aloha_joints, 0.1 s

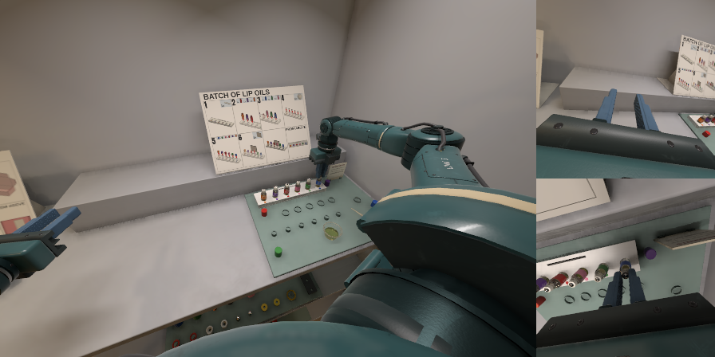R joints 81 74 -91 64 92 -80 8, 442 -592 91, 0 0 -100, -31 -95 0, 12. L joints -61 135 33 118 -36 -43 -36, 562 140 244, 86 -50 -14, -50 -86 0, 32. Torso joints 415. Base. Head -37 38. Camera 98 -53 536, 63 -48 -61, -61 -79 0
[-1.067, 2.365, 0.582, 2.063, -0.634, -0.749, -0.633, 0.29, 1.407, 1.286, -1.593, 1.114, 1.609, -1.390, 0.136, 0.11, 0.415, 0.000, 0.000, 0.000, -0.654, 0.660]

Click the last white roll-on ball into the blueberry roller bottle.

[-1.069, 2.365, 0.582, 2.062, -0.634, -0.750, -0.633, 0.29, 1.413, 1.286, -1.589, 1.112, 1.606, -1.399, 0.135, 0.07, 0.415, 0.000, 0.000, 0.000, -0.652, 0.659]
